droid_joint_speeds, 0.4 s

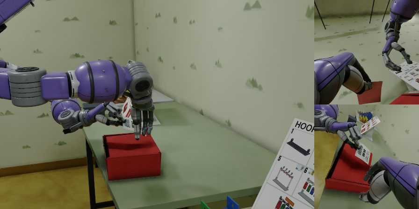R joints 114 54 -84 61 120 -75 -60, 587 -316 967, -6 3 -100, 44 90 0, 31, tips 15 24 125, 21 70 125, 4 70 125, -12 71 122. L joints 93 16 -100 97 130 60 -66, 566 -157 971, 77 -49 -41, -35 22 -91, 0, tips 15 -38 124, 17 -49 125, 6 -44 67, -10 -41 59. Torso joints 407. Base. Camera 329 -1431 1305, 27 94 -21, 96 -28 -3

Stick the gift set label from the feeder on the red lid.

[-0.02, -0.17, -0.12, 0.11, -0.02, 0.25, 0.18, 0.68, 0.000, 0.000, 0.000, 0.000, 0.000, 0.000, 0.000, 0.000, 0.000, 0.000, 0.000, 0.000, -0.15, -0.02, -0.07, -0.12, -0.23, 0.00, 0.15, 1.00, 0.000, 0.000, 0.000, 0.000, 0.000, 0.000, 0.000, 0.000, 0.000, 0.000, 0.000, 0.000, 0.000, 0.000, 0.000, 0.000]
